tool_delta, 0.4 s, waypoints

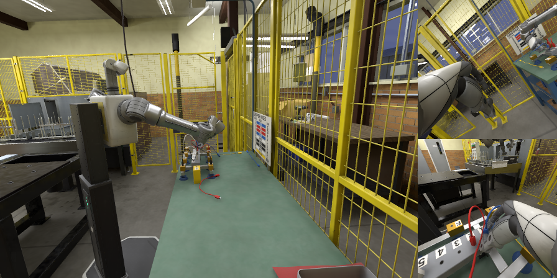R -105 421 1561, -43 82 -39, -69 -1 73, 2, tips 18 37 122, 20 61 124, 7 49 68, -11 47 61. L -487 256 1960, 48 88 2, -88 48 -4, 13, tips 16 -30 122, 18 -71 123, 7 -47 81, -11 -44 72. Base. Camera 1369, -1 22 98, 100 4 0

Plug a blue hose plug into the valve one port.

R494500508501500499498t502522491i504479487m500499500r500500500 L500500500499500500499t500500500i500500500m500500499r500501499 B501500500
